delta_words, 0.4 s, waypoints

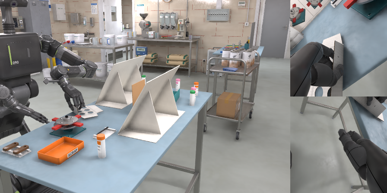R -627 551 1243, -5 100 -2, 92 5 40, 28, tips 55 104 74, 27 143 96, 4 150 106, -18 145 98, -40 124 84. L -412 493 1351, 0 100 0, -85 0 53, 0, tips 22 -56 116, 20 -87 128, 4 -48 124, -12 -72 122, -27 -96 107. Base. Camera 1380, 0 30 95, 100 1 0

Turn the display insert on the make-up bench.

R right 0t500500500i500500500m500503496r500501500l500500500 L left 1 down 1 near 8t499483489i500513501m500510495r500501500l500507503 B500500500
